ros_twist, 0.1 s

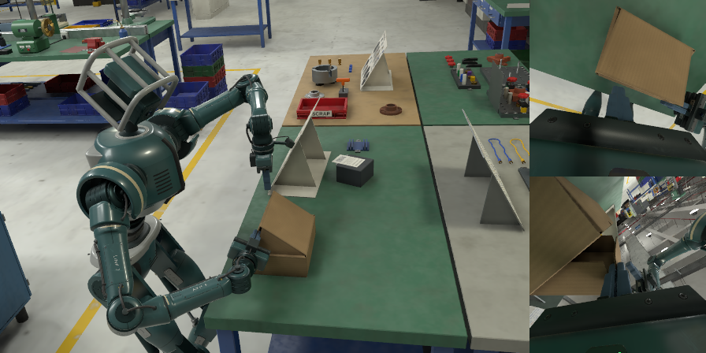R 393 -47 134, -1 100 0, -92 -1 40, 2. L 400 109 218, 2 0 -100, 20 -98 1, 0. Base. Camera 765 -1264 986, -23 86 -46, 97 22 -8

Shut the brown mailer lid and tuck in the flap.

right_twist: {linear: {x: -0.019, y: -0.001, z: -0.057}, angular: {x: 0.01, y: -0.32, z: 0.00}}
right_gripper: {position: 0.000}
left_twist: {linear: {x: 0.011, y: -0.091, z: -0.034}, angular: {x: 0.01, y: 0.06, z: -0.51}}
left_gripper: {position: 0.000}
cmd_vel: {linear: {x: 0.000, y: 0.000}, angular: {z: 0.00}}
